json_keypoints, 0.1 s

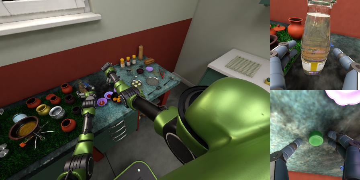R 830 -292 19, 19 11 -98, -50 87 0, 61, tips 0 -39 146, 12 38 146, -12 39 147. L 820 -40 69, 93 25 -25, 26 -97 0, 87, tips 0 52 146, 12 -51 147, -12 -51 147. Camera 100 -47 701, 55 -39 -74, -58 -81 0
{"right": {"points": [807.0, -305.5, 136.5, 849.9, -327.1, 19.4, 809.7, -257.3, 19.5], "thumb": [0.0, -39.3, 145.5], "index": [11.5, 37.9, 146.3], "middle": [-11.5, 38.8, 146.6]}, "left": {"points": [707.4, -69.9, 99.2, 833.3, -91.6, 68.7, 805.8, 11.6, 68.6], "thumb": [0.0, 52.5, 145.7], "index": [11.5, -51.4, 146.9], "middle": [-11.5, -51.4, 146.9]}}

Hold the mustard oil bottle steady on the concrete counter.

{"right": {"points": [807.0, -305.2, 135.4, 850.1, -327.1, 18.4, 809.9, -257.2, 18.4], "thumb": [0.0, -39.4, 146.3], "index": [11.5, 38.9, 147.3], "middle": [-11.5, 38.0, 146.1]}, "left": {"points": [708.2, -71.1, 98.5, 834.2, -93.2, 68.0, 806.5, 10.6, 67.9], "thumb": [0.0, 52.8, 145.6], "index": [11.5, -51.8, 146.9], "middle": [-11.5, -51.8, 146.9]}}
